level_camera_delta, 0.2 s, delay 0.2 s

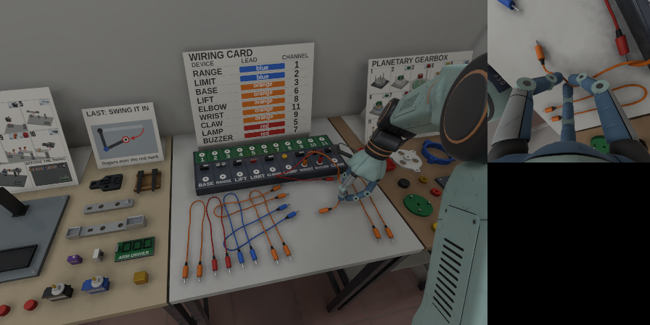R 298 556 410, -24 96 -15, 82 29 50, 8, tips 0 -19 146, 8 3 146, -8 3 146. Base. Camera 598, 0 72 70, 100 0 0

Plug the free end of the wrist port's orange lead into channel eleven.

R517519508500500500492t500501500i497500499m503500499
